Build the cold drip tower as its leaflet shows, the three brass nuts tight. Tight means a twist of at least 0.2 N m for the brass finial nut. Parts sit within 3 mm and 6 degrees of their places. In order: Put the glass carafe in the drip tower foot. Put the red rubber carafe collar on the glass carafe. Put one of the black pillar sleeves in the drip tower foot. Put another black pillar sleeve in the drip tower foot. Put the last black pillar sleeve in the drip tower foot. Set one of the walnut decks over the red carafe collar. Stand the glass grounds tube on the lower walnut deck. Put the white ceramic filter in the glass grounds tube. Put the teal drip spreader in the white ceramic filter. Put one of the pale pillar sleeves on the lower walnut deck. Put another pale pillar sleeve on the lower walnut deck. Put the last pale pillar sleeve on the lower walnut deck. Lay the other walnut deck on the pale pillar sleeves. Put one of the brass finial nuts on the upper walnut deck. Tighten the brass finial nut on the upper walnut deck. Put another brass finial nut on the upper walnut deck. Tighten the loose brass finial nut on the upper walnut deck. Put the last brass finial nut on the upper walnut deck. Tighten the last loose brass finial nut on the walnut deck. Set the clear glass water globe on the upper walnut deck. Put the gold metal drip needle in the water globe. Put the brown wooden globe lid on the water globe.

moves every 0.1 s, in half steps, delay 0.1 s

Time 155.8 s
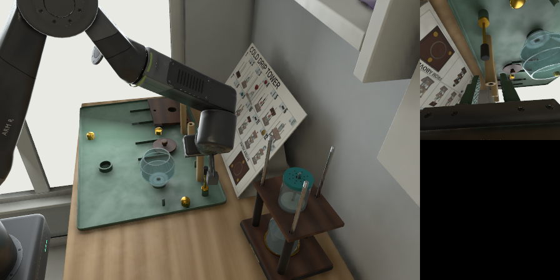C539 R499656430486577563402500479036e448538378

R494510507
hold
hold
R499498498500498500464
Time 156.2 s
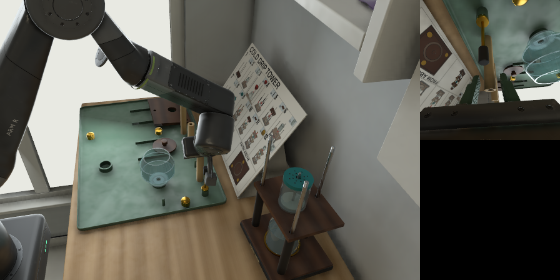C539 R499658432487577563402500479036e449540380

hold
hold
hold
hold
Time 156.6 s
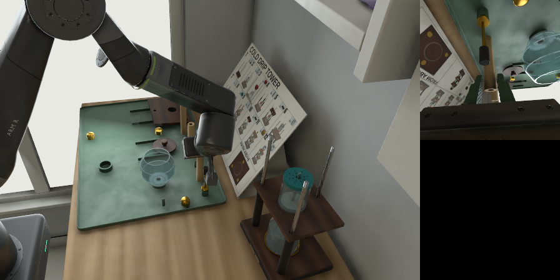C539 R499658432486577563402500478021e449540380

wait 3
R500486500
R500468500
R498446501500502500500
R500426500
